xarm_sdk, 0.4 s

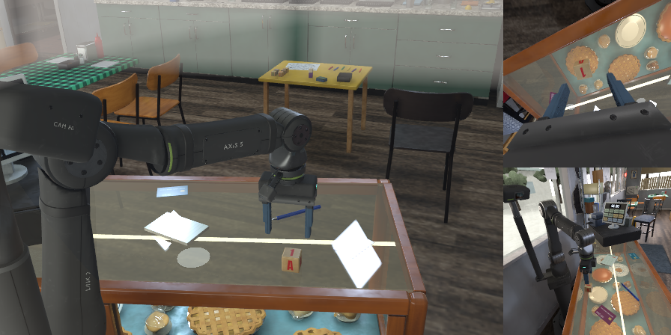R 144 -472 94, 0 0 -100, 57 82 0, 72. Camera -667 -95 676, 84 -31 -44, -36 -93 -3
arm.set_servo_cartesian([143.7, -471.5, 94.4, 179.8, 0.2, 145.3])
arm.set_gripper_position(556)

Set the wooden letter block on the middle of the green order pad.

arm.set_servo_cartesian([141.7, -475.6, 93.0, 179.9, 0.2, 144.6])
